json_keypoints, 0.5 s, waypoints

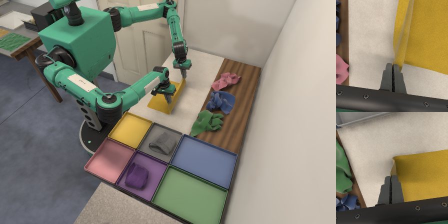R 568 26 105, 24 1 -97, -97 0 -24, 2. L 569 271 106, 24 -1 -97, -97 0 -24, 2. Base. Camera 894 -696 1013, -26 56 -79, 91 42 0
{"right": {"points": [538.7, 25.4, 221.1, 578.7, 26.2, 107.4, 557.3, 26.2, 102.0]}, "left": {"points": [540.4, 272.2, 222.2, 558.0, 271.4, 103.0, 579.3, 271.4, 108.2]}, "base": [0.0, 0.0, 0.000]}

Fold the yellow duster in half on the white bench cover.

{"right": {"points": [462.7, 25.7, 209.0, 518.9, 26.0, 102.5, 500.5, 26.0, 94.6]}, "left": {"points": [463.8, 271.6, 209.3, 500.5, 271.3, 94.6, 519.1, 271.2, 102.3]}, "base": [0.0, -0.2, 0.000]}
